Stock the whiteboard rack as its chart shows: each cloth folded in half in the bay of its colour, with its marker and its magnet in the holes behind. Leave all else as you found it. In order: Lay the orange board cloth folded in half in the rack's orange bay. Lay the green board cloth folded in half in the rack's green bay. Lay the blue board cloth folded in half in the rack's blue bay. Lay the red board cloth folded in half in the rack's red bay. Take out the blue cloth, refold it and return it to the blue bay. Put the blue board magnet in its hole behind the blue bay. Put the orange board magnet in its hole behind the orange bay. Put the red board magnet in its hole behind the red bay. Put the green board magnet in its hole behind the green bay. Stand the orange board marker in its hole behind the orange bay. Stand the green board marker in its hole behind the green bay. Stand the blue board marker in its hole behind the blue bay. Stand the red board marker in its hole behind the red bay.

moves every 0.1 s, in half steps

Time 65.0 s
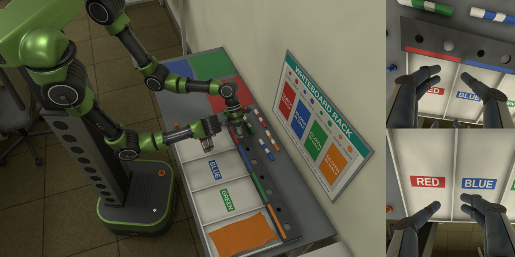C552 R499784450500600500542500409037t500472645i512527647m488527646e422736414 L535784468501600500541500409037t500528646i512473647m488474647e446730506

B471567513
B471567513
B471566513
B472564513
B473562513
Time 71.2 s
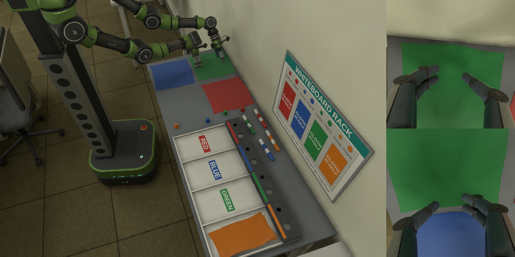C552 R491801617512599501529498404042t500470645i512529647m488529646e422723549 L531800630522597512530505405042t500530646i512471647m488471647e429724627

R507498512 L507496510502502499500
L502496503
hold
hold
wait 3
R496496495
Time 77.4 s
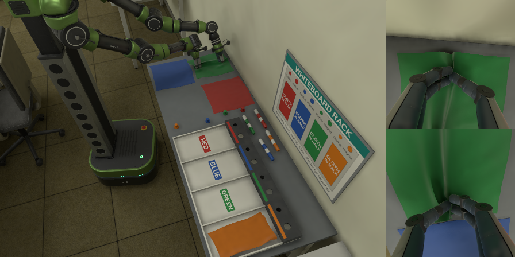C552 R491808618513599498528494404000t500493642i512505644m488507644e424725552 L531807631522596516529509405000t500505642i512496644m488494644e432727627

Rm500483492 Lt500480488
Lt500483490m500516492
hold
Li500514493
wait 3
R496494498 L497494500
R495488496503500500500 L497486500497498500500
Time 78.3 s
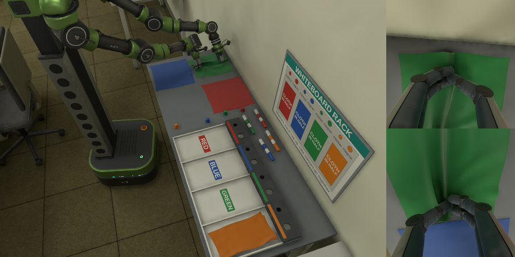C552 R491808618513599498527494404000t500494642i512504644m488506644e424725552 L531807630522596516529509405000t500502640i512498643m488496644e432727627

R495478496 L496476501496500501500
R494468495504498502500t500514492i500488494m500489495 L494468499494500502500t500487493i500512494m500513494
R494462495504498502500t500509496i500493497m500494497 L494462499493500500500t500492497i500508497m500508497
R494458495504498502500t500506498i500496499m500496499 L494458499493500500500t500498500i500503499m500503499
R495460496504498502500 L494458499494500499500i500504499
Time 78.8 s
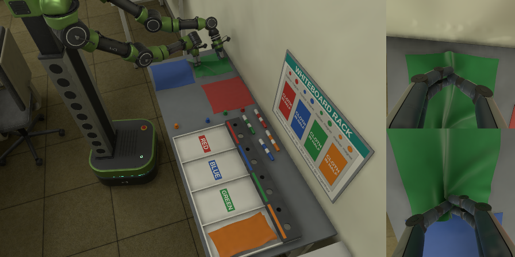C552 R491802618512599501529497404000t500493642i512505645m488506644e421729549 L531801631521597511529505404000t500502641i512497644m488497644e430729628

R496458495502498503500i500495498 L494458499494500499500t500496498m500504498
R498460497502498503500m500495498 L494458499493500500500t500494497i500506497m500506497
R498460497504498502500 L494460499t500492496i500509496m500508496
R496468498t500507497 L496466501496500501500t500489494i500511495m500510495
R496474498 L496474498496500501500t500487493i500512494m500512494
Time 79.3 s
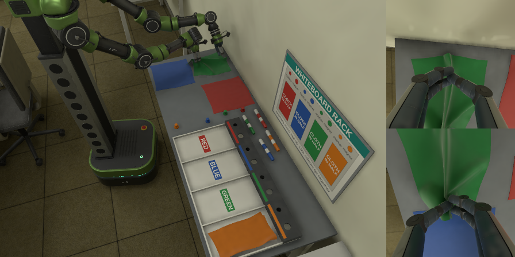C552 R490794617511599503530500405000t500493643i512505645m488506644e420731547 L530793631521597507529501404000t500502641i512498644m488497644e428731628

R498484497501500502500 Lt500485491i500514493m500514493
Rm500494498 Lt500483490i500516492m500516492
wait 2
Ri500494498 Lt500483490i500516491
R496498498
Lt500487492i500512493m500511493
Ri500494497 L496500498501500502500t500504500i500496499m500496499
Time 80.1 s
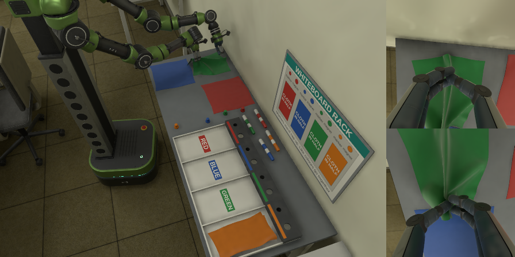C552 R490793617510599503530500405000t500493643i512505645m488506645e421731547 L530792631521598506529500404000t500500641i512499644m488498644e428731629

L494502499501498504500t500521504i500480502m500483502
L493506500501498509500t500528504i500474502m500477502
L490512500500498510500t500524504m500476502
L490518500500498510500t500516502i500485501m500484501
L490524500500498507500t500507501
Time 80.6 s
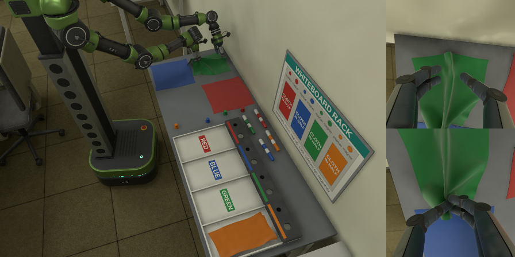C552 R490793617510599503530500405000t500493643i512505645m488506645e421731547 L529794631516598507530501405034t500526645i512475646m488475646e430729629

L492526499501498504500
L493530498
L494532499
L494534499
L494532499
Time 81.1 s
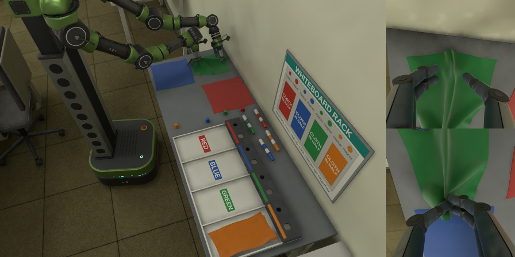C552 R490793617510599503530500405000t500493643i512505645m488506645e421731547 L528801631514599507531502405044t500531646i512470647m488470646e431727629

L497526500
L497518500
L497510500
hold
hold
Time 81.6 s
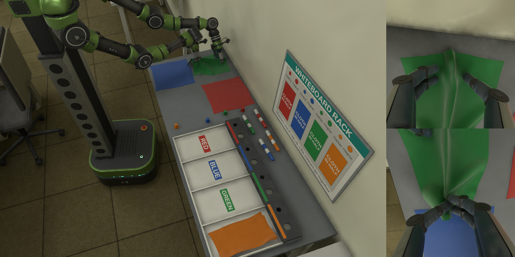C552 R490793617510599503530500405000t500493643i512505645m488506645e421731547 L528805631514599507531502405044t500531646i512470647m488470646e433726629

L496498498
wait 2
Lt500491500i500508500m500508500
Lt500488500i500512500m500512500
Lt500495500i500505500m500504500
Lt500492498i500506499m500506499
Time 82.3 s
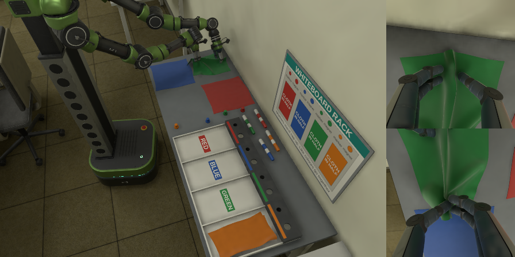C552 R490793617510599503530500405000t500493643i512505645m488506645e421731547 L528806631514599507531502405027t500522646i512478647m488478646e433726630

Lt500497500i500503500m500503500
Lt500491497i500507498m500506498
Lt500483493i500514496m500513496
Lt500477489i500518493m500518493
Lt500486494i500512496m500512496
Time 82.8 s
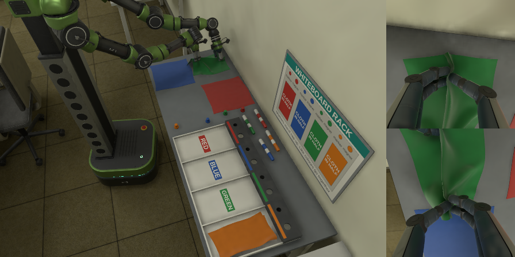C552 R490793617510599503530500405000t500493643i512505645m488506645e421731547 L528806631514599507531502405000t500505639i512491643m488490643e433726630

Lt500497500i500504499m500504499
Lt500502502i500500501m500500501
Lt500504504i500499502m500499502
Lt500505504i500498502m500498502
Lt500505503
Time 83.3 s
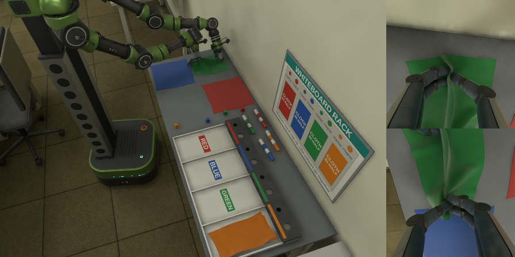C552 R490793617510599503530500405000t500493643i512505645m488506645e421731547 L528806631514599507531502405002t500508643i512490645m488489645e433726630

hold
Lt500502501i500499501m500499501
Lt500500502i500501502m500501502
Lt500499501i500502501m500502501
Lt500497501i500504500m500504500
Lt500496500i500506500m500505500
Lt500496500m500505500
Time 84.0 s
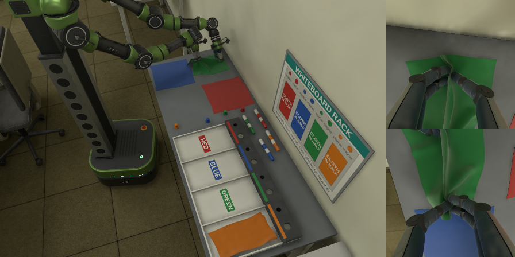C552 R490793617510599503530500405000t500493643i512505645m488506645e421731547 L528806631514599507531502405000t500509645i512492647m488491646e433726630

Lt500495500i500505500m500504500
Li500507499m500506500
Lt500498500
Lt500499499m500507499
Lt500486493i500512494m500510495
